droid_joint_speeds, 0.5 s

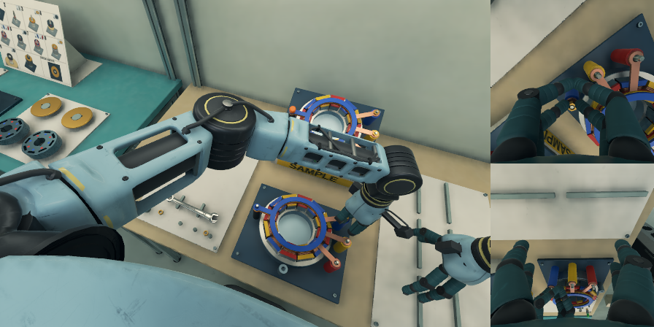R joints 77 86 -103 123 -93 60 36, 350 -292 987, 0 26 -97, -100 1 0, 112, tips 19 -66 132, 19 66 131, -19 66 131, -19 -66 131. L joints 76 -12 -100 64 84 -74 40, 397 -155 973, -5 -7 -100, -79 61 0, 0, tips 18 7 127, 19 -4 126, -19 -11 129, -19 12 130. Torso joints 843. Base. Camera 118 21 1531, 51 21 -83, 38 -93 0

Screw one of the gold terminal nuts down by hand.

[0.10, -0.01, -0.11, -0.02, 0.01, -0.01, -0.01, 0.00, 0.000, 0.000, 0.000, 0.000, 0.000, 0.000, 0.000, 0.000, 0.000, 0.000, 0.000, 0.000, 0.02, -0.02, -0.04, -0.03, 0.08, -0.06, -1.08, 1.00, 0.000, 0.000, 0.000, 0.000, -0.004, 0.003, 0.000, -0.003, 0.003, 0.000, 0.004, 0.003, 0.000, 0.000, 0.000, 0.000]
